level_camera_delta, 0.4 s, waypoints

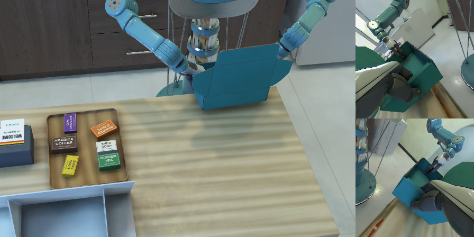R 121 1364 1434, 0 100 0, 98 0 22, 3, tips 15 52 123, 21 70 124, 4 71 123. L 369 1356 1493, 0 100 0, 97 0 24, 3, tips 15 -38 124, 22 -55 125, 3 -56 125. Base. Camera 2222, 4 73 68, 100 -5 0

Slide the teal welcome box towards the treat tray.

R500500500500500500497t506531482i499477492m500486494 L500500500500500500497t505463478i498527485m502514492 B507487496
